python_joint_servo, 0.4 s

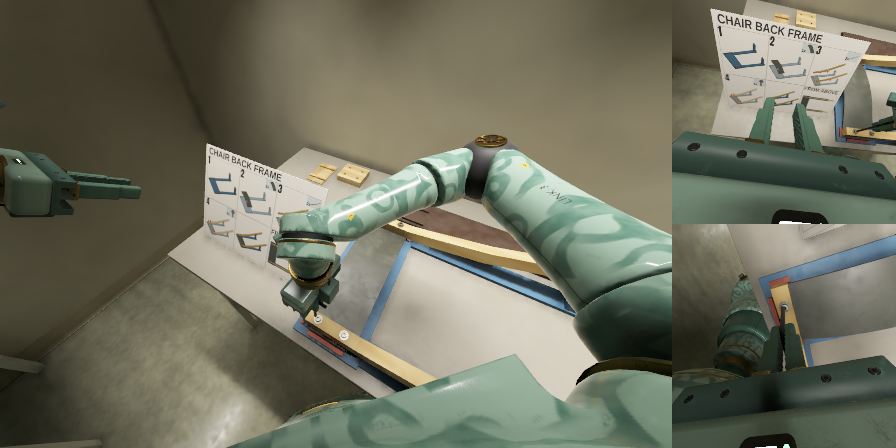R joints 87 18 -100 120 -133 99 30, 316 -24 155, -2 1 -100, 68 -73 -2, 5. L joints 95 75 -80 117 -97 57 -23, 501 253 362, 52 -55 -65, -74 -67 -2, 24. Torso joints 373. Base. Head -14 49. Camera 130 -19 607, 64 -16 -75, -25 -97 0
right.servo_j([1.522, 0.316, -1.745, 2.089, -2.313, 1.721, 0.521])
right.gripper.move(0.005)
left.servo_j([1.653, 1.310, -1.402, 2.038, -1.685, 1.001, -0.408])
left.gripper.move(0.024)
torso.move(0.373)
base.move(0.000, 0.000, 0.000)
head.move(-0.248, 0.851)

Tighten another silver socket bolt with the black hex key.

right.servo_j([1.506, 0.301, -1.776, 2.082, -2.349, 1.712, 0.534])
right.gripper.move(0.000)
head.move(-0.249, 0.851)
